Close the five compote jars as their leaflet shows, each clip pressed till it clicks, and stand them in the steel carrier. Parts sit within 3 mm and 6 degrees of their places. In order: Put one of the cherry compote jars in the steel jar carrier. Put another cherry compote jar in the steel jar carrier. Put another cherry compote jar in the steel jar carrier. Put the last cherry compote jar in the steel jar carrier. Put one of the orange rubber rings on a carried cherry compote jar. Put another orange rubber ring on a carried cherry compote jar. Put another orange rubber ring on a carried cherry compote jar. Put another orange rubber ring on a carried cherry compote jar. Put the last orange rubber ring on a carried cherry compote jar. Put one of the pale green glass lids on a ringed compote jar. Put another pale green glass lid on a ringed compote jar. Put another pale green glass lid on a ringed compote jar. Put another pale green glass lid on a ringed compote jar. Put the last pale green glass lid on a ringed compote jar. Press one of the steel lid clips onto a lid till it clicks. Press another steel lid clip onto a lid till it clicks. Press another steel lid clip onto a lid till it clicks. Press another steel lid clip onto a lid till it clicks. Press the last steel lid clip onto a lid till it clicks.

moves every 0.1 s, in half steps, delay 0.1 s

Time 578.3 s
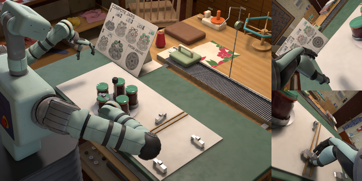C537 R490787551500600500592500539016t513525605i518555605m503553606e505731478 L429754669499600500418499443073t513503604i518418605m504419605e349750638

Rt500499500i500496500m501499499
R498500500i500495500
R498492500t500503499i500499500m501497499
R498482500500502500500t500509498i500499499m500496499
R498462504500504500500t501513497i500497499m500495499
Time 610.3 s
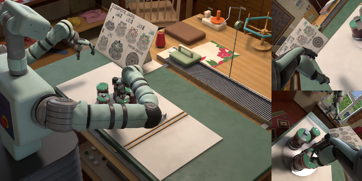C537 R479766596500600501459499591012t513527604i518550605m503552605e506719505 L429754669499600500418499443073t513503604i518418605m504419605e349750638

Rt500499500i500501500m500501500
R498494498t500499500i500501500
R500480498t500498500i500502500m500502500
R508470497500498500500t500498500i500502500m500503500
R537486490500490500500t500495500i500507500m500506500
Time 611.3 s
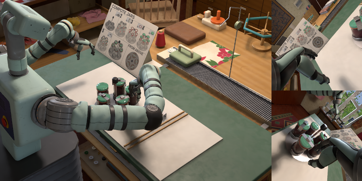C537 R497765593499600501445499584032t513517605i518562606m503562605e507720503 L429754669499600500418499443073t513503604i518418605m504419605e349750638

R586540484500478498500
R584538486500478498500
R570532490498482498500
R551526494498486498500
R531516495500490496500
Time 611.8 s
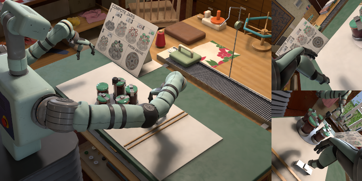C537 R519775590498600501430498571033t513516605i518562606m503562605e502724513 L429754669499600500418499443073t513503604i518418605m504419605e349750638

R517508496500494496500
hold
hold
hold
hold
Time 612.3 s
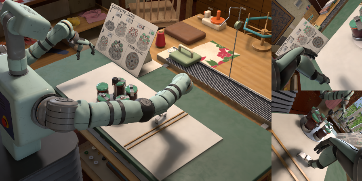C537 R524778589500600501426499567033t513516605i518562606m503562605e500724518 L429754669499600500418499443073t513503604i518418605m504419605e349750638

hold
R498518500
R498534500
R496534500
R496528498
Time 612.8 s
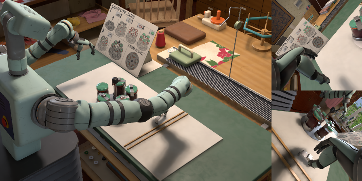C537 R524782589500600501426499567033t513516605i518562606m503562605e499725520 L429754669499600500418499443073t513503604i518418605m504419605e349750638

R498520498
R498514498
R498508498
hold
hold
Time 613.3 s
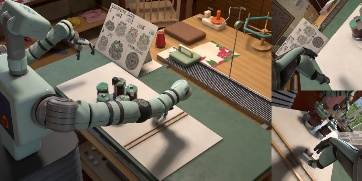C537 R524786589500600501426499567033t513516605i518562606m503562605e497727522 L429754669499600500418499443073t513503604i518418605m504419605e349750638

R500500498t500505500i499496500m500497500
R500502498t500507500i499494500m500495500
R500502498i500494500m500495500
Rt500506500i500494500m500495500
Rt500505500i500494500m500495500
Rt500504500i500494500m500495500
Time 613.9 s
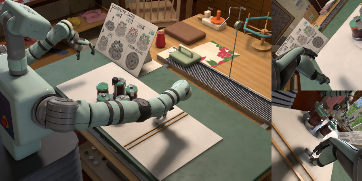C537 R524786589500600501426499567019t513524605i518555606m503556605e497727522 L429754669499600500418499443073t513503604i518418605m504419605e349750638

Rt500505500i500493500m500495500
Rt500501500i500498500m500495500
Ri500499499m500494499
R498500498t500506498i500495498m500499499
R498492498t501511497i500492498m500499499
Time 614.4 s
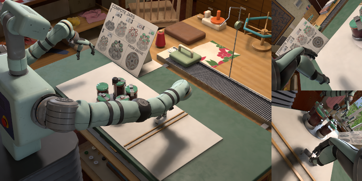C537 R524786589500600501426499567013t513525605i518551606m503550606e497727522 L429754669499600500418499443073t513503604i518418605m504419605e349750638

R496480498t501515495i499491497
R490460501500498500500i499491497m501497498 L498500498
R479444506500496500500t501513496
R464432512500496500500
R450428518500494502500e518466486
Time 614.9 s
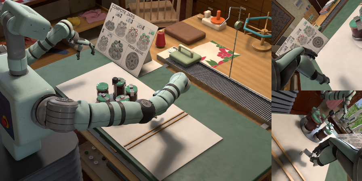C537 R521776591501600501425500566011t513527604i518551606m504552605e500725518 L429754669499600500418499443073t513503604i518418605m504419605e349750638

R438430529500492502500
R429432538500492502500
R421436539500494502500
R417442537500494500500
R415444535500492500500
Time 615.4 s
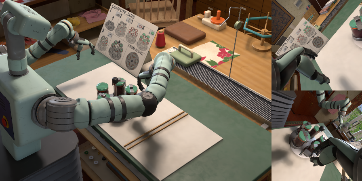C537 R502757600500600500421500561011t512527604i518551606m504552605e503716518 L429754669499600500418499443073t513503604i518418605m504419605e349750638

R417444535502492502500
R417448537502494502500
R417452539500494502500
R415456541500492500500
R413462540500492500500e470468549
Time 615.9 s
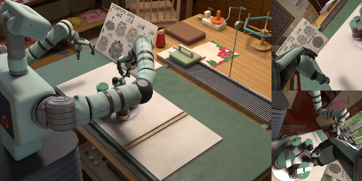C537 R479742611500600500417500555011t512527604i518551606m504552605e499709527 L429754669499600500418499443073t513503604i518418605m504419605e349750638

R411480538502494502500
R413502536502494502500t502512497
R426538530502494500500
R443566522500494500500
R465568510502494500500
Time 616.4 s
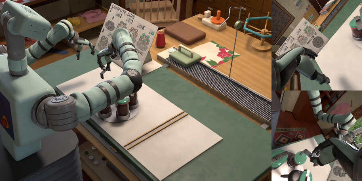C537 R457744621500600500413500550012t513527605i518550606m504552605e490707540 L429754669499600500418499443073t513503604i518418605m504419605e349750639

R482560500502496500500
R493544495
R499528494500498500500
R499514494
hold
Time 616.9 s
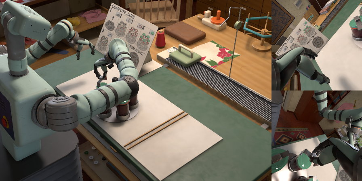C537 R453756622500600500412500547012t513527605i518550606m504552605e486715542 L429754669499600500418499443073t513503604i518418605m504419605e349750639

R500502498
hold
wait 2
R498508498502504500500t503512496m499497499
R498518500502508500500
R498530498500506500500
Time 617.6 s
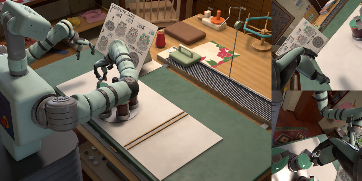C537 R453758622500600501413499549011t513527605i518551606m503552605e486716541 L429754669499600500418499443073t513503604i518418605m504419605e349750639

R500536496
R500532498
R500524498
R500518498
R500514498
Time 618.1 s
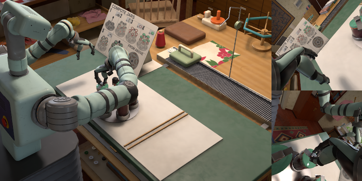C537 R453765622500600500414499550011t514527605i518551606m503552605e486721541 L429754669499600500418499443073t513503604i518418605m504419605e349750639

R500514498
R500516498
hold
hold
R502502498t501513496
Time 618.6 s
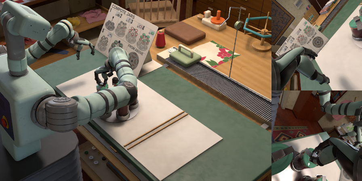C537 R453766622500600501414499550011t514527605i518550606m503551605e485722541 L429754669499600500418499443073t513503604i518418605m504419605e349750639

R502494496
R500488496
R500486496
hold
R498494498
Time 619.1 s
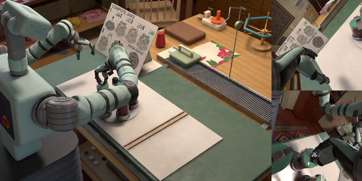C537 R454764622500600500414500551012t514527605i518550606m503551605e486721541 L429754669499600500418499443073t513503604i518418605m504419605e349750639

hold
Rt500512496
hold
hold
hold
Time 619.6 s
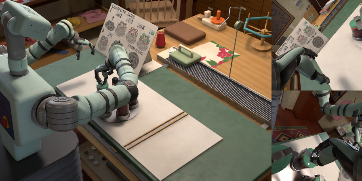C537 R454764622500600500414500550012t513527604i518550606m503552605e486721541 L429754669499600500418499443073t513503604i518418605m504419605e349750639

R500504496500496500500
R500508498500492500500
R498506498
R498504498
hold
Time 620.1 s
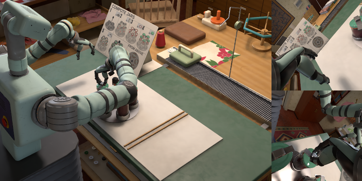C537 R454765622500600500412499547012t513527604i518550606m503552605e485721541 L429754669499600500418499443073t513503604i518418605m504419605e349750639

hold
hold
R500498498t500506499i500495499m500499500e502490500
R500496498t500501500i500499500m500499500
Rt500499500i500501500m500501500
R498496496t500499500i500502500m500502500
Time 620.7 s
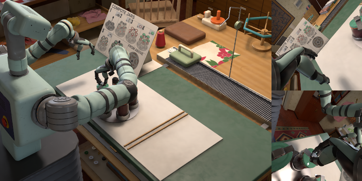C537 R454765622500600500412500547013t513526605i518551606m503552605e485720542 L429754669499600500418499443073t513503604i518418605m504419605e349750639

R500480496t500498499i500502499m500503499
R503464492500502500500t500497500i500503500m500503500
R508460467500506500500t500492500i500509500m500508500
R515462439500512500500t500488500i500514500m500513500
R524470418500516500500t500484500i500517499m501515500
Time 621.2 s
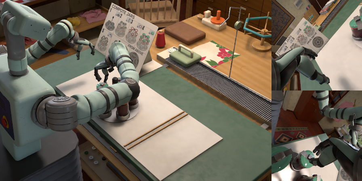C537 R454758620500600500413500549021t513522605i518556606m503556605e489717538 L429754669499600500418499443073t513503604i518418605m504419605e349750639

R531478405500516500500t500488500m501511500
R539486404498516502500
R549490409498516502500i500502500
R556492416498516502500
R562492419498516502500
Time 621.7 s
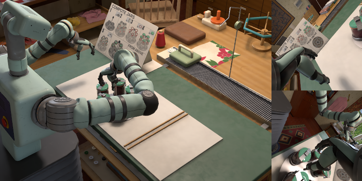C537 R464752596500600501422499563052t513507605i518572605m504571605e505714514 L429754669499600500418499443073t513503604i518418605m504419605e349750639

R569492423498516500500
R577490426498516500500
R579490429498516502500
R574490434498516502500e501476420
R562492447498514500500
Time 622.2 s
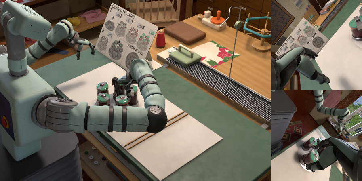C537 R484749575500600501433499574053t513506605i518572605m504572605e510710487 L429754669499600500418499443073t513503604i518418605m504419605e349750639

R549494463500510500500
R533500476500506500500
R520502484498504500500
R509502491
hold
